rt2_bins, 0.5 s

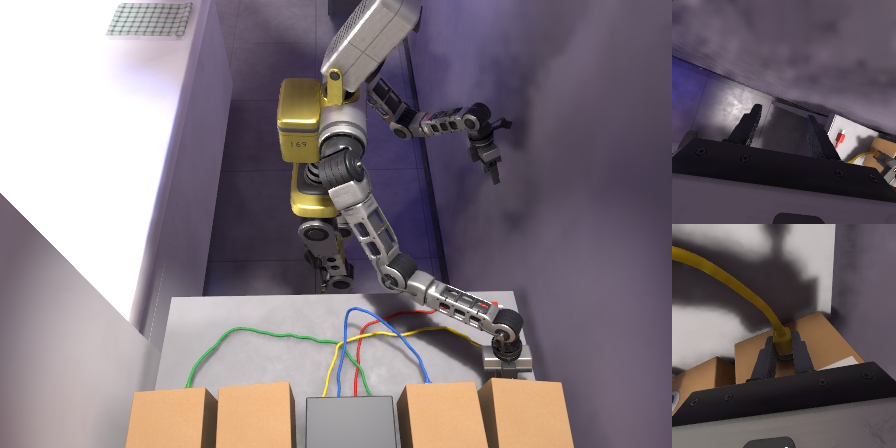R 487 -633 56, 20 -42 -89, 97 -2 23, 21. L 500 -43 180, 41 -24 -88, 19 -92 33, 60. Base. Camera 56 -951 1272, -1 55 -84, 100 3 1

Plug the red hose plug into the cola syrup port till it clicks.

0 128 128 128 128 128 129 140 128 128 128 128 128 128 116 128 128 128
